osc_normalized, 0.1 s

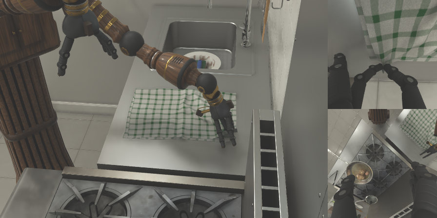R 666 29 582, 0 0 -100, 0 100 0, 126, tips 0 -75 145, 23 74 147, 0 74 147, -23 74 147. L 709 556 55, 32 29 -90, -66 75 1, 0, tips 0 12 146, 23 -90 139, 0 -5 148, -23 -94 136. Camera 1598 -367 1225, -63 43 -64, 59 80 -4

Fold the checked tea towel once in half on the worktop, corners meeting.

[0.000, 0.000, 0.000, 0.000, 0.000, 0.000, -1.00, 0.000, 0.000, 0.000, 0.000, 0.000, 0.000, 0.000, 0.000, 0.000, 0.000, 0.000, 0.000, -0.012, -0.026, 0.068, -0.008, 0.016, -0.001, 1.00, 0.000, 0.000, 0.000, 0.000, 0.000, 0.000, 0.000, 0.000, 0.000, 0.000, 0.013, 0.004]
